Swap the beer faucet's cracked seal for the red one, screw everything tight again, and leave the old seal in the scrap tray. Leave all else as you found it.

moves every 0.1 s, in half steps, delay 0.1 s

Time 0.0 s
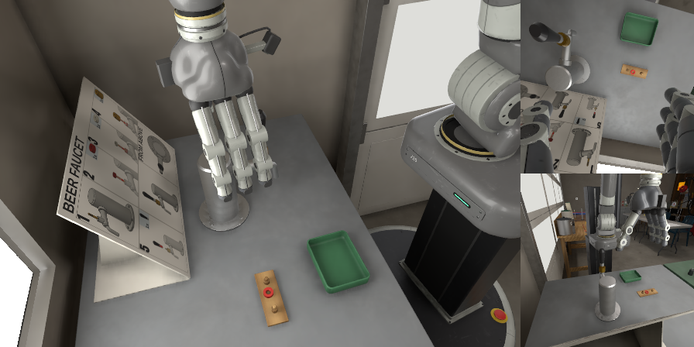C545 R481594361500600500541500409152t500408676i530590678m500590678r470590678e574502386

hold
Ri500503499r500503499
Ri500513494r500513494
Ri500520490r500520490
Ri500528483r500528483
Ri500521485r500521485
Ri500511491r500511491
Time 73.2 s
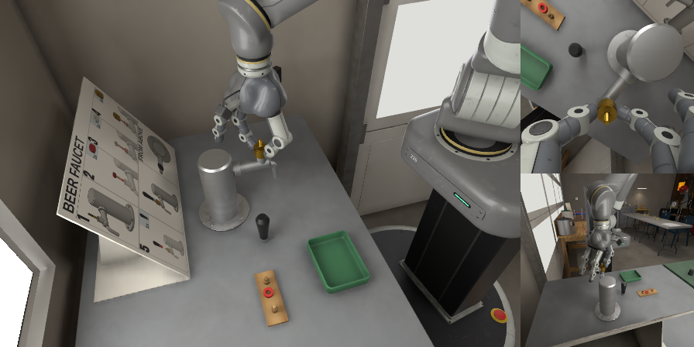C545 R494628398500600500420500560022t500476675i530594676m500521677r470595676e570511356

R498496499
hold
Rt500520492m500468485
Rt500507498m500489496
Rt500499500m500501500
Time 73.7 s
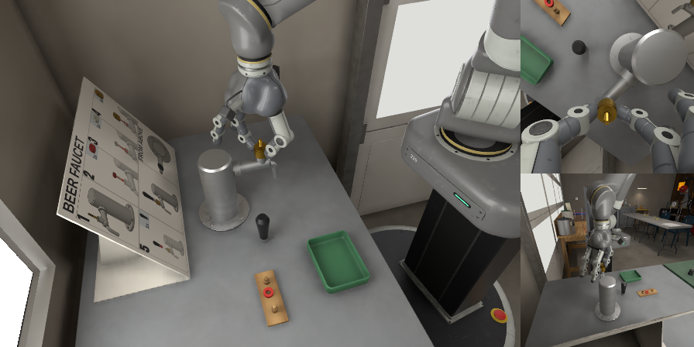C545 R494628398499600500419499559023t500475675i530594676m500521678r470595676e570510356

R498496499500504500500t500498500m500502500
R500498500500510500500t500498500m500503500
R500500500499530497500t500497499m500504500e490516473
R500502500499552497500t500496500i500514493m500505500r500514492
R500502500500576500500t500495500i500517491m500504500r500519489
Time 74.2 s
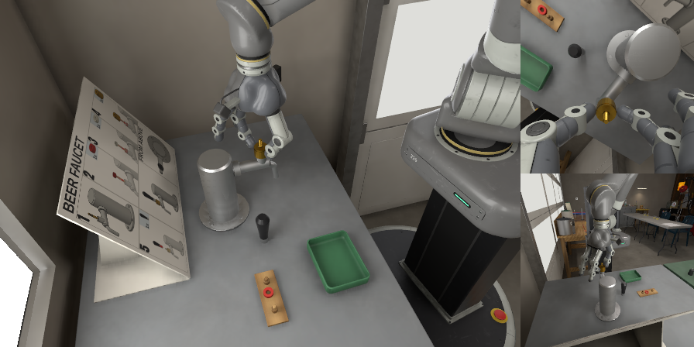C545 R494627398500600500430500571031t500471675i530594676m500525678r470595676e569512354

R503500499500594500500t500498500i500521488m500503500r500520488
R503500499500600500500i500514491r500517488e475558425
R500502500500600500500i500512491r500511491
R500502500500600500500i500508493r500507494
R502500501500602500500i500506495
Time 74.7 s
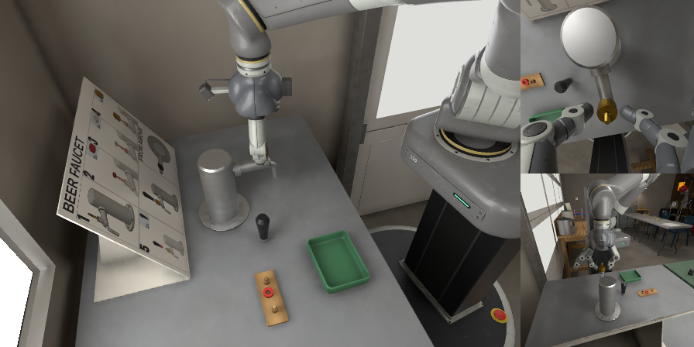C545 R494627398500600501512499599038t500468676i530620661m500529678r470622659e563525336

R500500500500602500500
R500502500500600500500r500501499
R499502502500600500500
R502500501500600500500
R500500500499600502500
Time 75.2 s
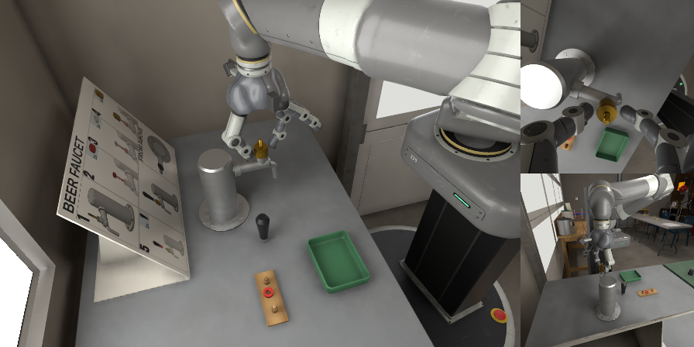C545 R494627398500600501593500536038t500468676i530624657m500529678r470624657e554549320

R500502500497600501500
R500502500498600499500e466578482
R500502500498600499500
R500502500500600500500
R501500503500600500500
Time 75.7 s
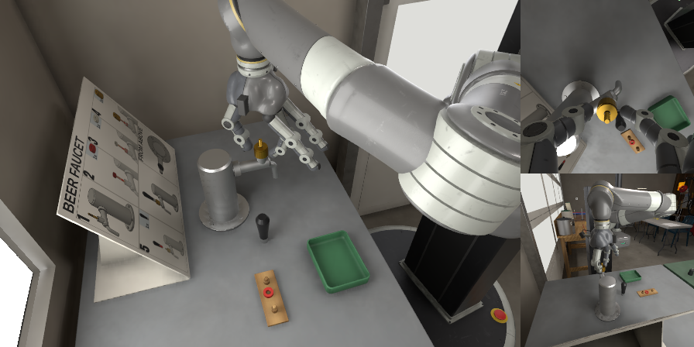C545 R494627398500600500582501443038t500468676i530624657m500529678r470624657e546571314

R500500500498600499500
R500500500498592499500
R499502502498556499500
R502502501498520499500
R502500501
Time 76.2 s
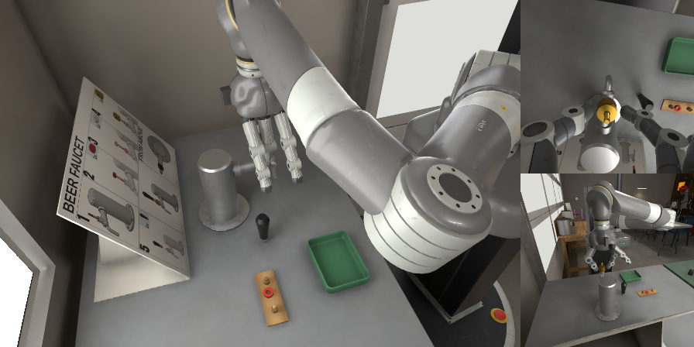C545 R494628398500600500531500405038t500468676i530624657m500529678r470624657e541584315

R500498500500498500500
Rt500503500m500496500
R500500500t500511500m500490500
Rt500508498i500498502m500488496r500498502
R500500500500498500500t500501500i500501500m500498500r500501500
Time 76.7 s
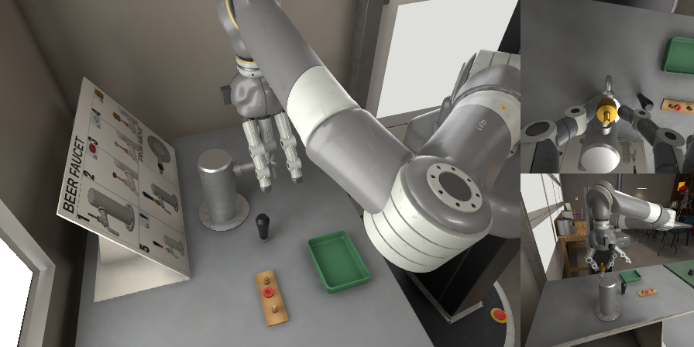C545 R494628398500600500532500405026t500474676i530624657m500523678r470624657e541584315

Rt500508497i500499501m500486495r500499502
R500500500500498500500t500521492i500496504m500468486r500493506
R500500500500492500500t500533485i500492507m500452473
R500498500500476500500t500533484i500491507m500452471r500491507
R500498500500458500500t500533484i500491507m500452471r500495504
